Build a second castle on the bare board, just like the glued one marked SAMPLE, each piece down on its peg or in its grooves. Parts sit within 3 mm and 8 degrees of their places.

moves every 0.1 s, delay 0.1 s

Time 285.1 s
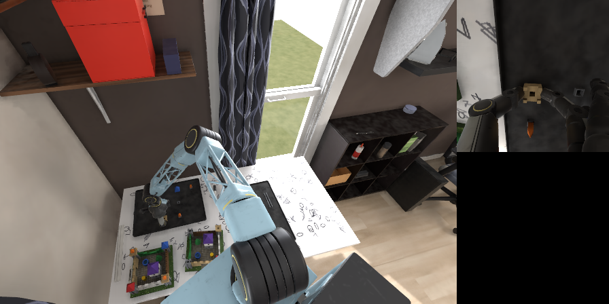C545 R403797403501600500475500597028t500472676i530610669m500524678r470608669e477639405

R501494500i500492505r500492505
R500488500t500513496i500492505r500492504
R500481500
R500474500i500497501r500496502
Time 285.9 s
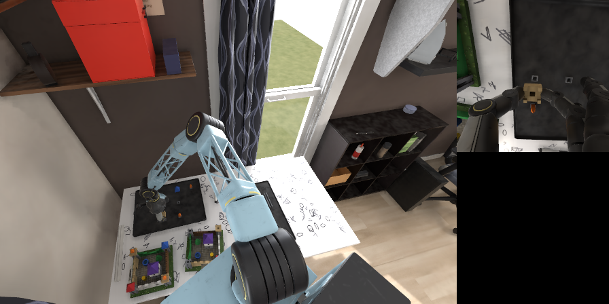C545 R406778399500600501476499597028t500472676i530598675m500524678r470595676e481621408

R529484469499502499500
R531489466499503499500e510481502
R532492465499504499500
R531493465499504499500
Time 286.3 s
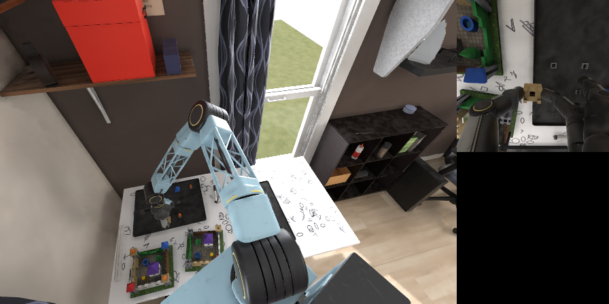C545 R419773386501600501480499598028t500472676i530595676m500524678r470595676e485611408

R531494464499503499500
R530494464500503499500e507493501
R528495463499504499500
R526497461499504499500
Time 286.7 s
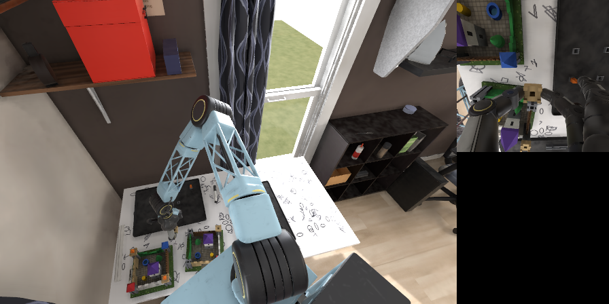C545 R432770370501600500485500599028t500472676i530595676m500524678r470595676e488607409

R524498460500503499500e505508503
R523499459500503499500
R523500459499503499500
R523500460499503500500e504519502
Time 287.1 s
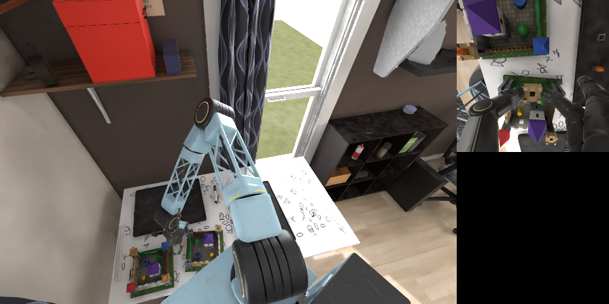C545 R442769352502600500490500600028t500472676i530595676m500524678r470595676e489612410

R521502462
R518505468e502523502
R512512478500500499500
R507516488
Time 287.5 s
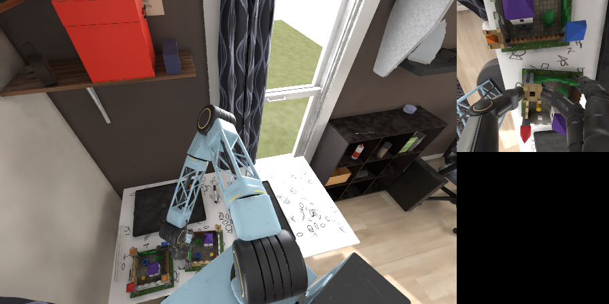C545 R450771339502600500492500600028t500472676i530595676m500524678r470595676e490621411

R503514494
R502510498
hold
R500501501
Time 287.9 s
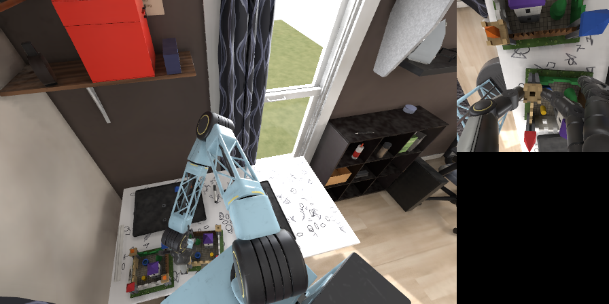C545 R451776337503600500492500600028t500472676i530595676m500524678r470595676e489626410

hold
hold
R500500500
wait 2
R500500501500501500500e505504501
R500501501500502500500
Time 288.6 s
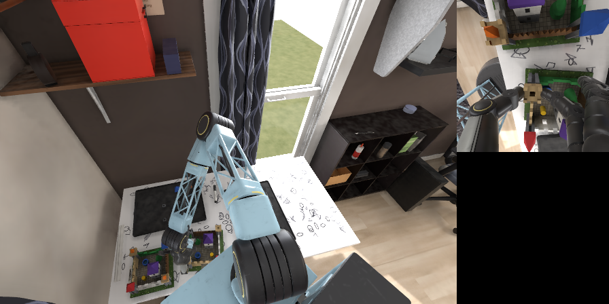C545 R451776338503600500493500600028t500472676i530595676m500524678r470595676e490626411

R500502501
R499502500
hold
hold
